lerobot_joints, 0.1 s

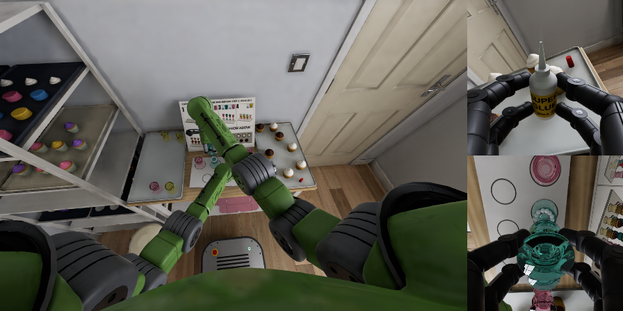R joints -29 26 53 21 41 -125 72, 570 60 184, 2 -4 -100, 100 0 2, 27, tips 18 -22 146, 18 21 146, -18 22 146, -18 -20 146. L joints -29 -6 45 33 101 -62 -21, 457 -235 101, 10 -96 -26, -90 2 -43, 22, tips 19 17 147, 18 -21 147, -18 -19 146, -18 19 146. Torso joints 760. Base. Camera 104 -6 814, 54 -5 -84, -9 -100 0
{"right_j1.pos": -29.1, "right_j2.pos": 25.5, "right_j3.pos": 53.3, "right_j4.pos": 21.5, "right_j5.pos": 40.8, "right_j6.pos": -124.9, "right_j7.pos": 72.4, "right_grip.pos": 22, "right_thumb_x.pos": 18.3, "right_thumb_y.pos": -22.1, "right_thumb_z.pos": 145.6, "right_index_x.pos": 18.4, "right_index_y.pos": 21.0, "right_index_z.pos": 145.6, "right_middle_x.pos": -18.4, "right_middle_y.pos": 21.6, "right_middle_z.pos": 145.7, "right_ring_x.pos": -18.4, "right_ring_y.pos": -20.2, "right_ring_z.pos": 145.8, "left_j1.pos": -28.7, "left_j2.pos": -5.8, "left_j3.pos": 45.4, "left_j4.pos": 33.0, "left_j5.pos": 101.0, "left_j6.pos": -61.9, "left_j7.pos": -21.0, "left_grip.pos": 17, "left_thumb_x.pos": 18.9, "left_thumb_y.pos": 16.6, "left_thumb_z.pos": 146.9, "left_index_x.pos": 18.4, "left_index_y.pos": -21.1, "left_index_z.pos": 146.8, "left_middle_x.pos": -18.4, "left_middle_y.pos": -19.4, "left_middle_z.pos": 146.5, "left_ring_x.pos": -18.4, "left_ring_y.pos": 19.4, "left_ring_z.pos": 146.3, "t1.pos": 760.3, "forward.pos": 0.0, "left.pos": 0.0, "turn_left.pos": 0.0}

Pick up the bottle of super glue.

{"right_j1.pos": -29.1, "right_j2.pos": 25.2, "right_j3.pos": 51.9, "right_j4.pos": 22.2, "right_j5.pos": 39.6, "right_j6.pos": -122.9, "right_j7.pos": 71.2, "right_grip.pos": 10, "right_thumb_x.pos": 18.3, "right_thumb_y.pos": -9.2, "right_thumb_z.pos": 140.7, "right_index_x.pos": 19.4, "right_index_y.pos": 5.0, "right_index_z.pos": 140.6, "right_middle_x.pos": -17.4, "right_middle_y.pos": 2.6, "right_middle_z.pos": 138.7, "right_ring_x.pos": -17.4, "right_ring_y.pos": -6.3, "right_ring_z.pos": 141.8, "left_j1.pos": -30.3, "left_j2.pos": -2.5, "left_j3.pos": 42.3, "left_j4.pos": 29.5, "left_j5.pos": 103.7, "left_j6.pos": -59.1, "left_j7.pos": -17.0, "left_grip.pos": 6, "left_thumb_x.pos": 18.8, "left_thumb_y.pos": 12.7, "left_thumb_z.pos": 146.0, "left_index_x.pos": 18.4, "left_index_y.pos": -15.2, "left_index_z.pos": 145.4, "left_middle_x.pos": -19.4, "left_middle_y.pos": -12.5, "left_middle_z.pos": 144.6, "left_ring_x.pos": -18.4, "left_ring_y.pos": 14.2, "left_ring_z.pos": 144.7, "t1.pos": 760.4, "forward.pos": 0.1, "left.pos": 0.0, "turn_left.pos": 0.0}
